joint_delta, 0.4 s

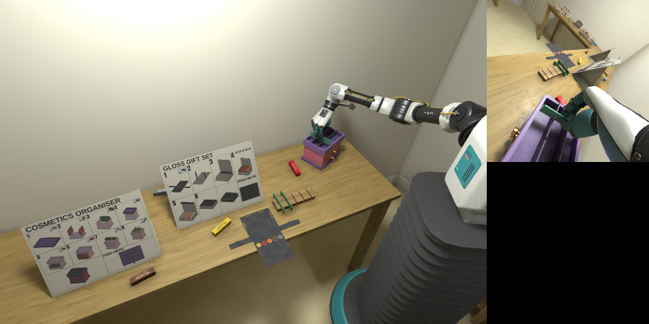R joints 22 55 62 89 -85 -73, 418 -541 954, 0 6 -100, 63 78 5, 0, tips 15 39 124, 23 52 125, 6 52 125, -10 43 55, -22 42 51. Torso joints 451. Base. Camera 640 740 1981, 10 -71 -69, -99 -12 -2

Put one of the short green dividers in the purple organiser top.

R502495493494505491500t502516493i498491496m500492496r500500500l500500500 B500500500
